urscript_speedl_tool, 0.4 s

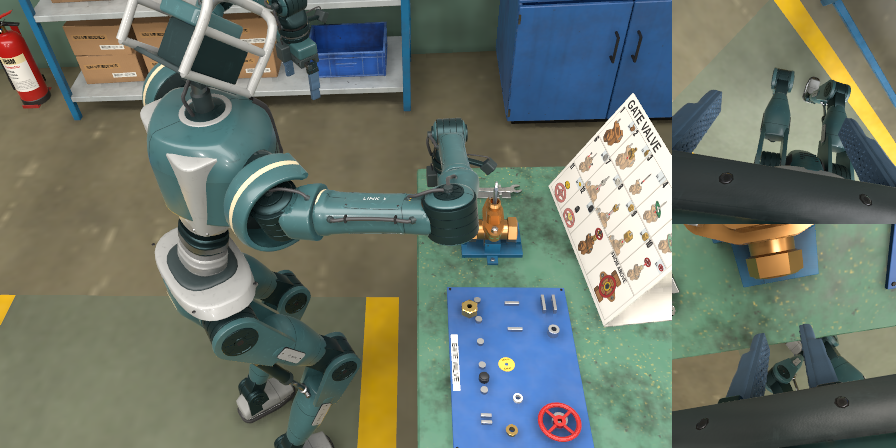R 146 1087 1065, 1 100 0, -2 0 -100, 30. L -165 909 1329, 0 100 0, 53 0 -85, 110. Base. Camera 1196, -7 72 69, 100 9 0

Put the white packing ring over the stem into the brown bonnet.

speedl(in_tool([0.005, 0.135, 0.006, 0.00, 0.00, -0.04]), a=5) # right
rq_move(186) # right
speedl(in_tool([0.000, 0.000, 0.000, 0.00, 0.00, 0.00]), a=5) # left
rq_move(0) # left
set_base([0.000, 0.000, 0.000])
